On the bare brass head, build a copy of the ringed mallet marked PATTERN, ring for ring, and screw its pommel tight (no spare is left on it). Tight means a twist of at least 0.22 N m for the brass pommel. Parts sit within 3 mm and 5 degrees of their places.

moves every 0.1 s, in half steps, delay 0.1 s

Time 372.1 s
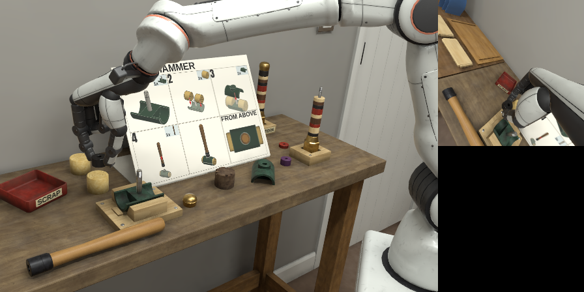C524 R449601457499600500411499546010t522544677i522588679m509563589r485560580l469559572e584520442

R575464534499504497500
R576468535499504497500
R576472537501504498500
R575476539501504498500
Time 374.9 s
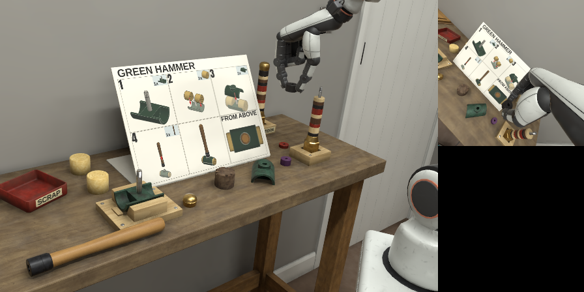C524 R553580533499600500422500562010t523544677i522587679m509563589r486561579l469559572e624517423

R561502561501504498500
R561502561t500511497
R559504560501504498500
R550502550
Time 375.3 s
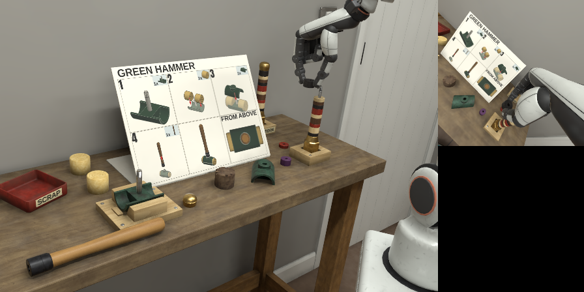C524 R567580547499600500423500564010t523544677i522587679m509563589r486561579l469559572e619515429

R542502540
R528502527
R516502518501502498500
R508500508
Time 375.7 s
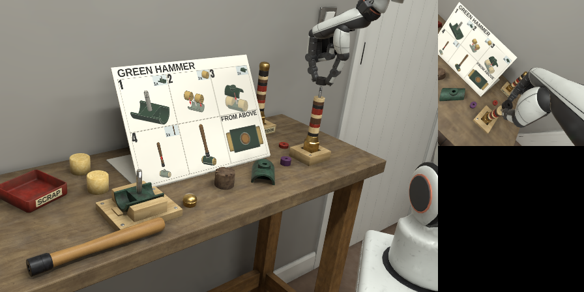C524 R576581556499600500424500565010t522544677i522588679m509563589r486561579l469559572e617515436

hold
R499498497503500499500
hold
hold
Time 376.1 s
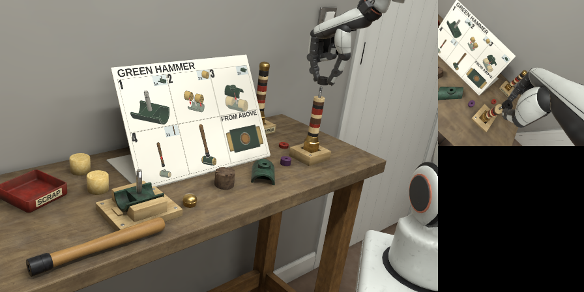C524 R577581557500600500424500565010t522544677i522588679m509563589r486561579l469559572e616514437

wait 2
R499500497
hold
R499500497
hold
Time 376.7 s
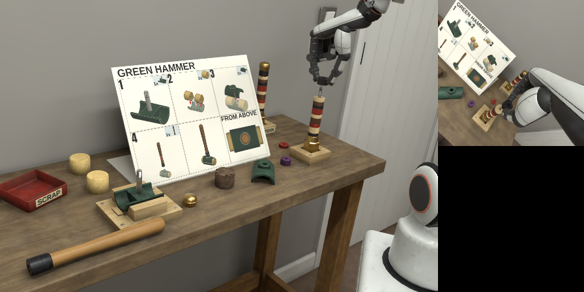C524 R577581557500600501424500565010t522544677i522588679m509563589r486561579l469559572e617515436

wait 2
R498500499
R498502499
R496504498t499511497
R496504498
hold
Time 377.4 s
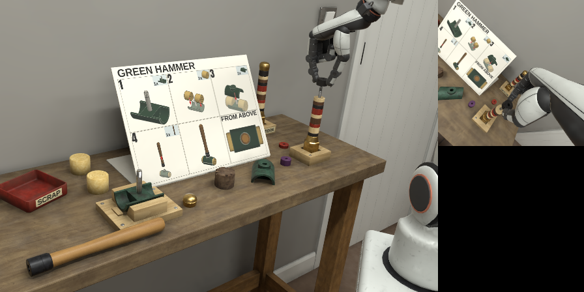C524 R576582557500600501424500565010t521544677i522588679m509563589r486561579l469559572e617515436

R501502498
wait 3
R498500499
hold
R498502499
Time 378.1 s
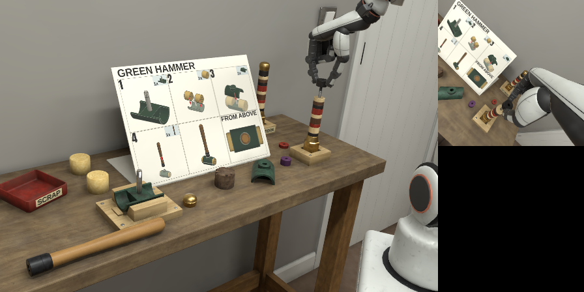C524 R576582557500600501424500565010t521544677i522588679m509563589r486561579l469559572e617515436

hold
R500504500
R500504500
R501504498
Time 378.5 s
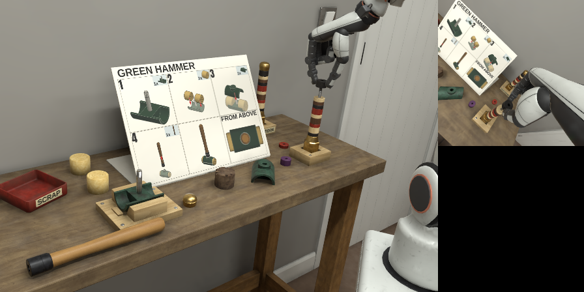C524 R576583557500600501424500565010t521544677i522588679m509563589r486561579l469559572e617515436

R501504498
R500506500
R500510500
R498510499
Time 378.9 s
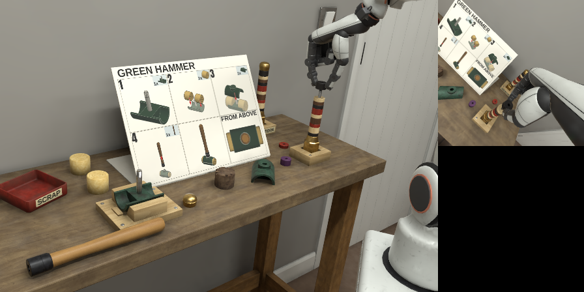C524 R576584557500600501424500565010t521544677i522588679m509563589r486561579l469559572e617515436

R498510499
R501510498
R501510498
R500510500t502512497
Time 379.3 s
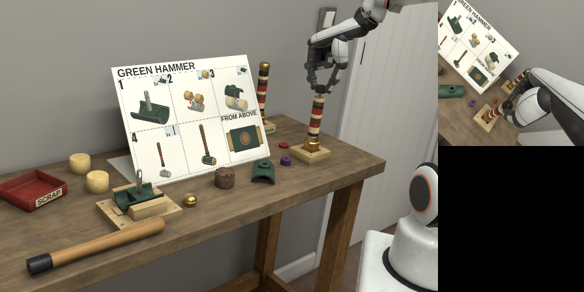C524 R576587557500600500424500565010t521544677i522588679m509563589r486561579l469559572e617514436

R498510499
hold
hold
hold
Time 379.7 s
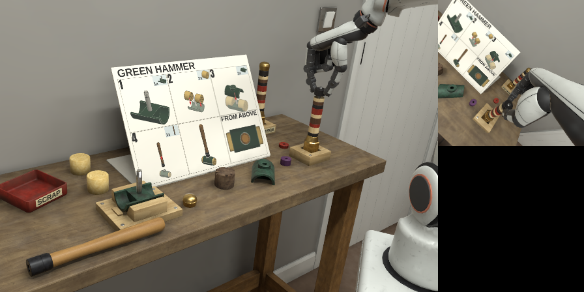C524 R576589557500600501424500565010t521544677i522588679m509563589r486561579l469559572e616514437

R500502500
R500506500
R500508500
R498506499
hold
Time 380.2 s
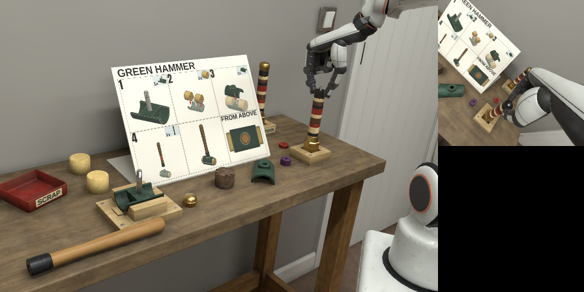C524 R576590557500600501424500565010t522544677i522587679m509563589r486561579l469559572e616514437

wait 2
Rt500506499i501495499
Rt499500500i500499500
Rt500499500i500501500
Rt501499500i500501500
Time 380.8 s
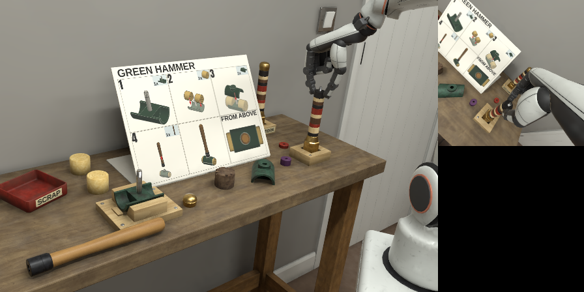C524 R576590557500600501424500565012t521543677i522588679m509563589r486561579l469559572e616514437

Rt501499500i500502500
Rt500498500i499503500
Rt500492499i499509499m500501504r500500504l500498504
Rt500490499i500509499m500500506r500498505
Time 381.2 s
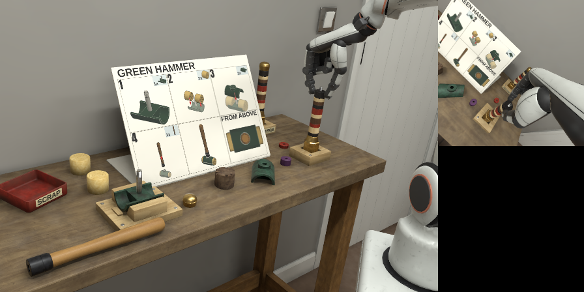C524 R576590557500600501424500565015t521540677i522590679m509563589r486561579l469559572e616514437

Rt500495499m500496508r500497510l501498508
Ri500502500m500498509
Rt500502500m500501506r500500505l500500504
Rm499502505r500500503l500500502
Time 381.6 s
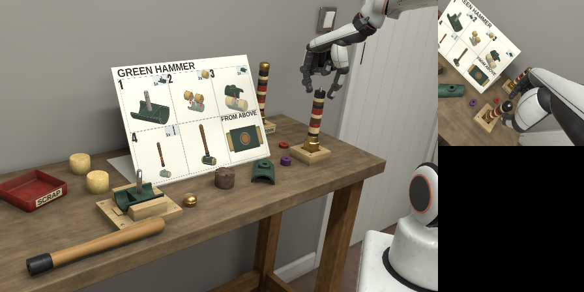C524 R575590557500600501424500565026t521533676i522599678m509561599r486558589l469556581e616514437

Rm499500503r500500503l500500502
Rm500500503
Rm500500502r500499502l501499502
R501490498t500499500i500501500
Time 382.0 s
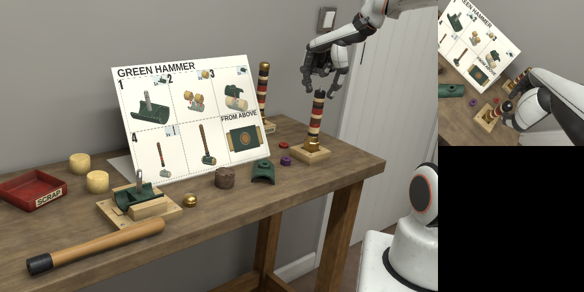C524 R576590557500600501424500565025t522534676i522600678m509562604r486558593l469556583e616514437

R501476498
R498460495t500497500i500502500
R492448488
R475450472
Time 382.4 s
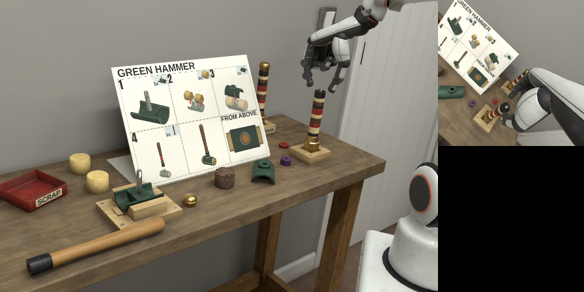C524 R575584556500600501424499565028t521532676i522601678m509562605r486557594l470555585e617515436

R454472450498502499500
R440488437
R433494432500502500500
R433496434
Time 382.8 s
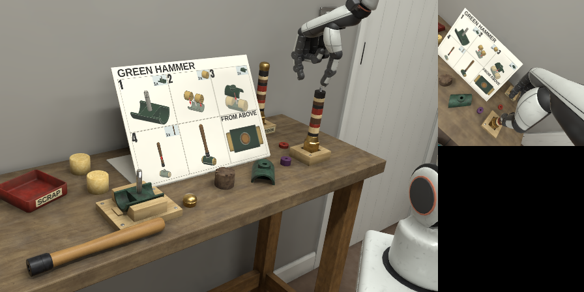C524 R565578545501600500425500566029t521531676i522602678m509562605r486557594l470555585e619515428

R433500434499502502500
R434504435
R434508435499502502500
R434514435497502501500
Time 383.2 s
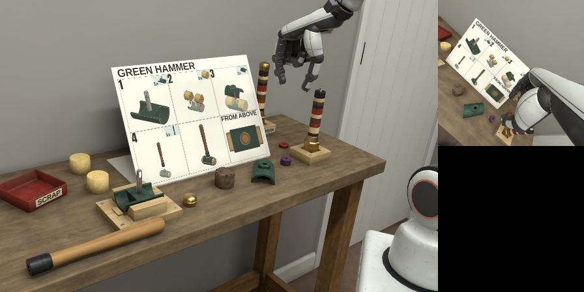C524 R551579531501600501426500568030t521531676i522602678m509562605r486557594l470555585e626517421

R435518437497502501500
R437522438499502502500
R437526438499502502500
R436528440499502502500
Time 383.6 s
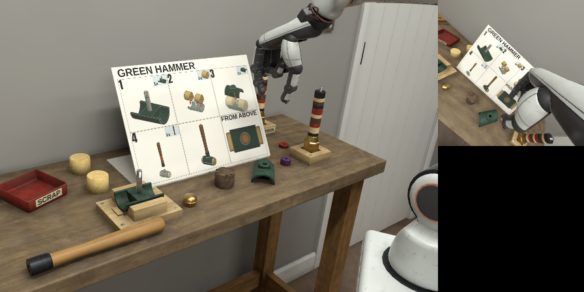C524 R536583517501600500428501569030t521531676i522602678m509562605r486557594l470555585e633518422

R438532443499502502500
R436534442
R435538444499502502500
R437540445
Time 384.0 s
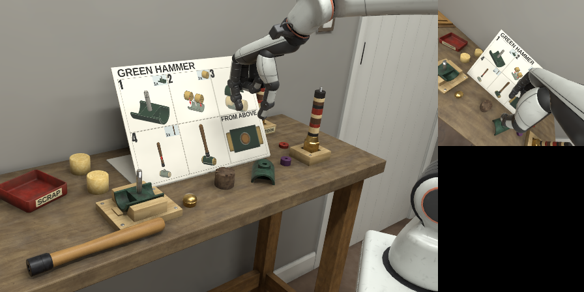C524 R522590504501600501429500571030t521531676i522602678m509562605r486557594l470555585e635518427

R439540445498502504500
R438542447
R438546452499502502500
R438552452
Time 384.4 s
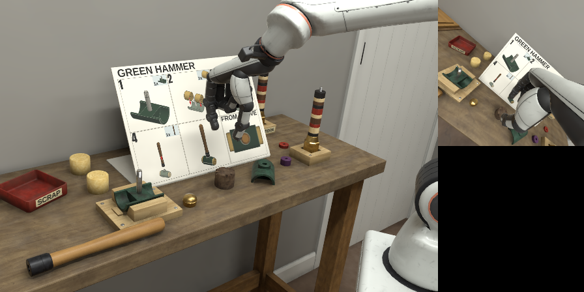C524 R508600492501600501430500572030t521531676i522602678m509562605r486557594l470555585e631516435

R444554454499502502500
R448560458
R456566466499502502500
R468568478
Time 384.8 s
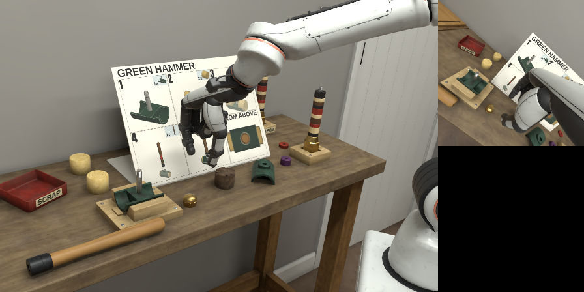C524 R496612483501600501432500573030t521531676i522602678m509562605r486557594l470555585e619514440

R483566488
R494552498
R500534500
R502518501
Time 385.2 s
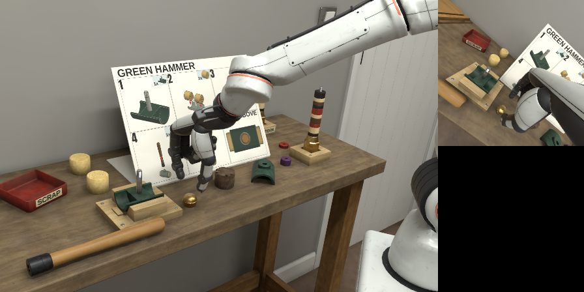C524 R492625480501600501432500573030t521531676i522602678m509562605r486557594l470555585e609515442

R502506501499500502500
hold
hold
hold
hold
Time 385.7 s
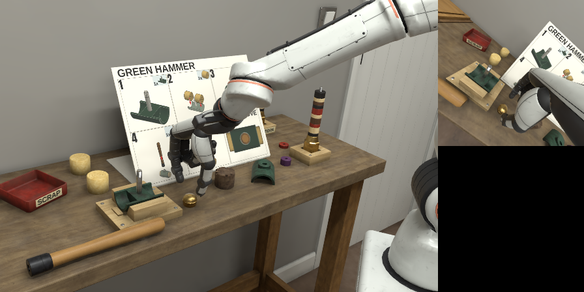C524 R492627480500600500432500573030t521531676i522602678m509562605r486557594l470555585e608515442

hold
R503498503
R505498504
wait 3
R500502500
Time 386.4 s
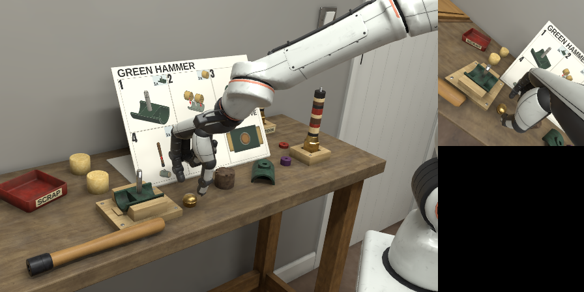C524 R493627480500600500432500573030t521531676i522602678m509562605r486557594l470555585e609515442

R500506500
R500510500
R500510500
R498510499
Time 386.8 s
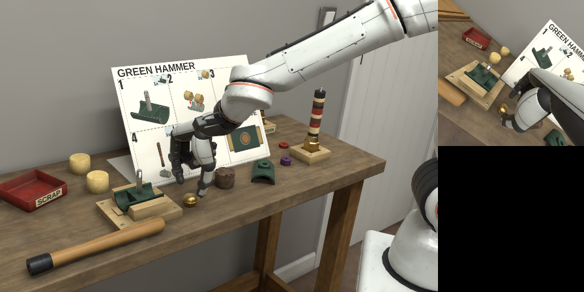C524 R492629480500600500432500573030t521531676i522602678m509562605r486557594l470555585e608515442

R500510500
R502510501
R502510501
R502510501
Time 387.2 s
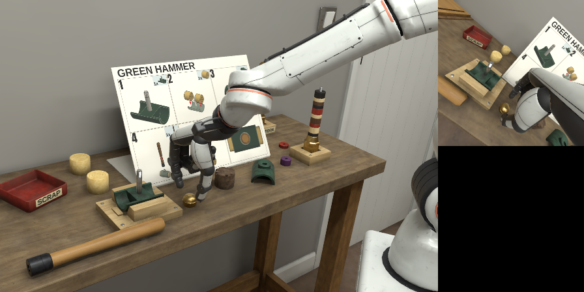C524 R492631480500600500432500573030t521531676i522602678m509562605r486557594l470555585e606515443

R502510501
R502510501
R502510501
R502510501
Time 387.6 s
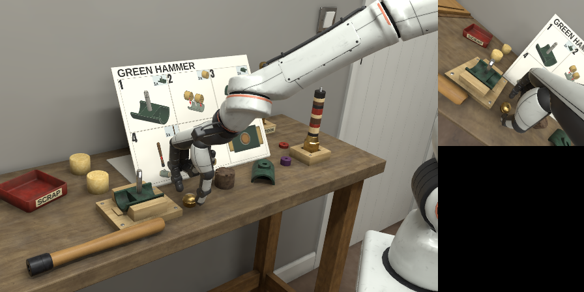C524 R492633480500600500432500573030t521531676i522602678m509562605r486557594l470555585e605515443

R502510501
R500508500
R500506500
R502504501
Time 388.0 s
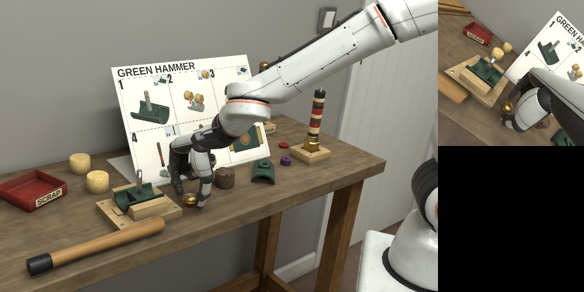C524 R492636480500600500432500573030t521531676i522602678m509562605r486557594l470555585e603515443

R502502501
hold
R500500500
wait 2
R502498501
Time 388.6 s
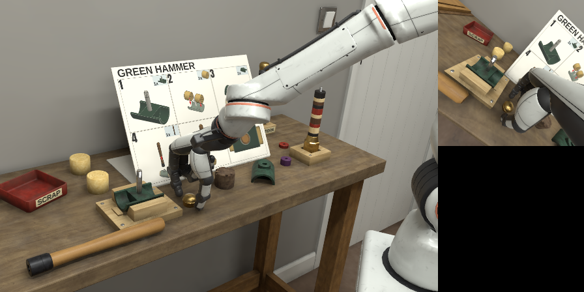C524 R492637480500600500432500573030t521531676i522602678m509562605r486557594l470555585e603515443

Rt500505500i500494500
hold
Rt500505500i500494500
Rt500504500i499494499
Rt500503500i500494499
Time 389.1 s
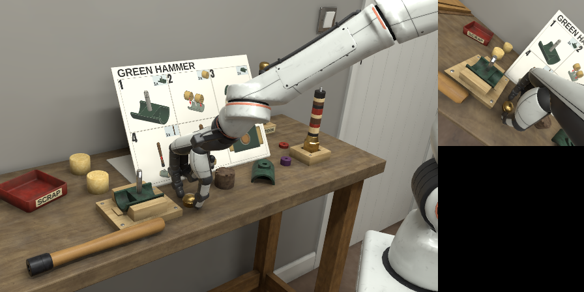C524 R492636480500600500432500573021t522536676i522596678m509562605r486557594l470555585e603515443

Rt500503500i500495500
Rt500498500
Ri500496500
Ri500495500
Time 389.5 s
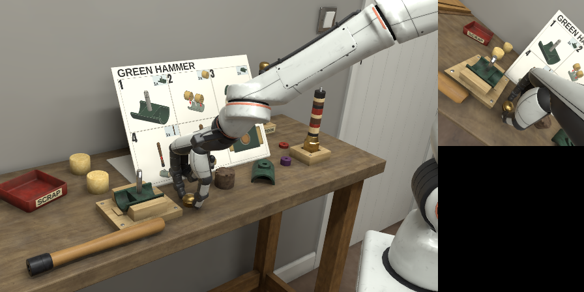C524 R492636480500600500432500573018t522537677i522590678m509562605r486557594l470555585e603515443

Ri500495500
Rt500504499i500498499r500500499
Rt501509499i501494498m500500497r500501497l500500498
Rt501514497i502490496m500500495r500500496l501500496
Rt501514497i502488496r500500496l501501496
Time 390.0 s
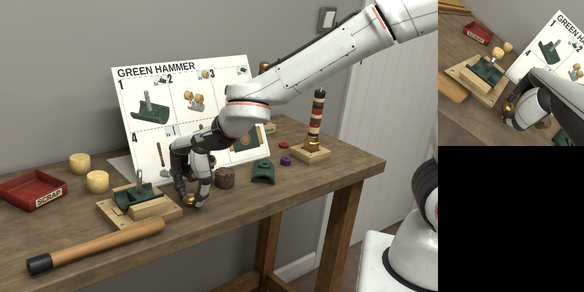C524 R492637480500600500432500573016t522537676i522586678m509562605r486557593l470555584e603515443

Rt501514497i502487496m500500495r500500496l501501496
Rm500500496r500500496l501501496
Rm500500496r500501496
Rm500500496r500501496l500501497
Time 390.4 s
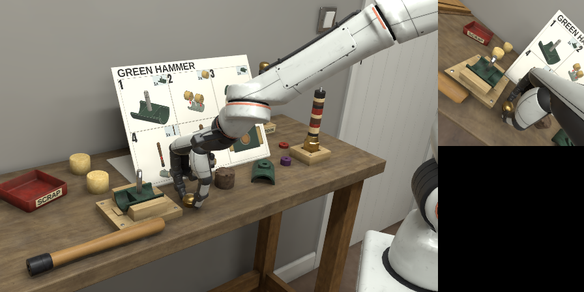C524 R492636480500600500432500573015t522538676i523586678m509562598r486557587l471557578e603515443

Rm500500496r500501496l500501497
R502498501m500500496r500501496l500501497
R502496501m500500496l500501497
R502494501m500501496r499502498
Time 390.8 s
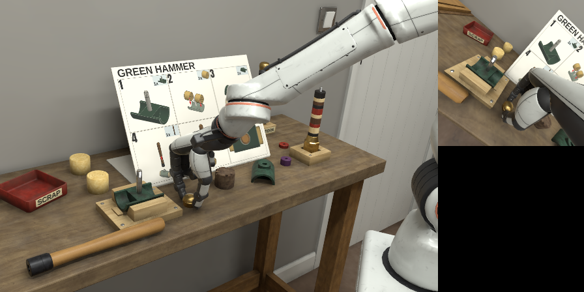C524 R492636480500600500432500573015t522538676i523586678m509563593r486558582l470558574e603515443

R502490501
R500486500
R500484500r500502499l500501500
R502482501
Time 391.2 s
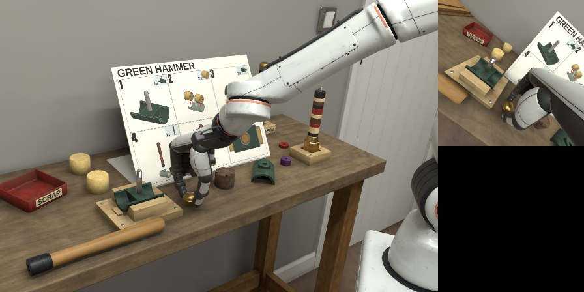C524 R492635480500600500432500573015t522538676i523586678m509564589r486560580l469559573e604515443

R502482501
R502484501
hold
hold
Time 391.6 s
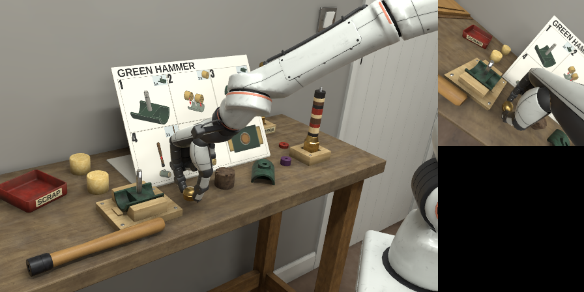C524 R492632480500600500432500573015t522538676i523586678m509564589r486561580l469560572e606515443

hold
R502484501
R502468501
R506452502500498500500
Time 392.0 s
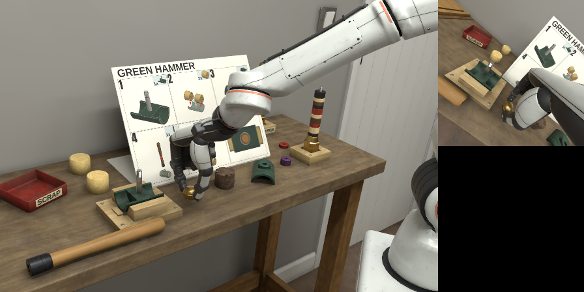C524 R492631480500600500432500573015t522538676i523586678m509564589r486561580l469560572e606515443

R507440503
R515430506500498500500
R519426511498496499500
R528428521498494499500i501488497
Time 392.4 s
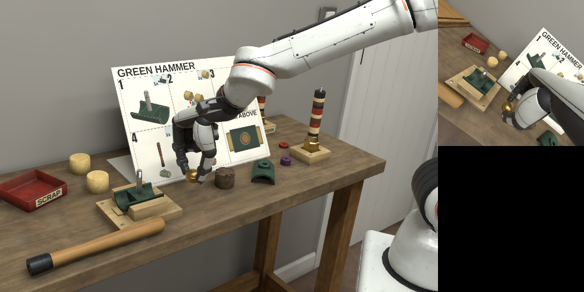C524 R493619481500600501431500572015t522538676i523586678m509564589r486561580l469560572e613514441

R538436529501494498500
R543442536501494498500
R548444540500494500500
R550452541498494499500
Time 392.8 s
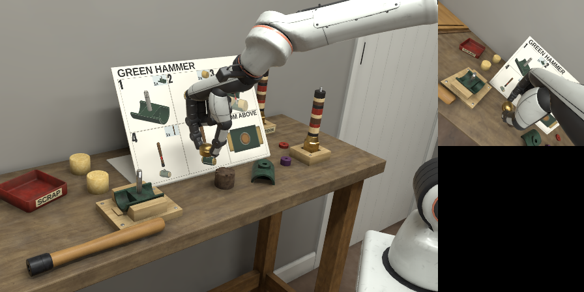C524 R501605487500600501428500569015t522539676i522586678m509563589r486561580l469560572e624515438

R552456542500494500500
R551460544501494498500
R554462543501492498500
R556464546501492498500
